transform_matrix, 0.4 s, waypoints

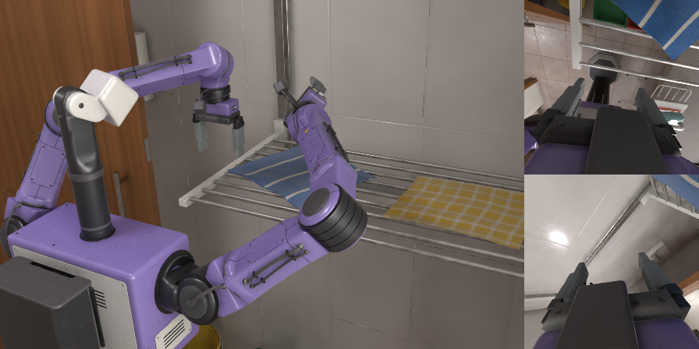R 597 -183 1392, 86 52 -3, -35 53 -77, 94. L 422 -51 1307, 0 0 -100, 0 -100 0, 94. Camera -668 -828 1847, 78 47 -42, 50 -86 -5
right matrix: 0.384 -0.345 0.856 0.597 -0.673 0.530 0.516 -0.183 -0.632 -0.774 -0.028 1.392; gripper: 0.094
left matrix: 1.000 0.000 0.000 0.422 0.000 -1.000 0.000 -0.051 0.000 0.000 -1.000 1.307; gripper: 0.094

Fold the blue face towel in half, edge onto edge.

right matrix: 0.822 -0.192 0.536 0.537 -0.490 0.242 0.838 -0.144 -0.290 -0.951 0.105 1.400
left matrix: 1.000 0.000 0.000 0.421 0.000 -1.000 0.001 -0.050 0.000 -0.001 -1.000 1.308
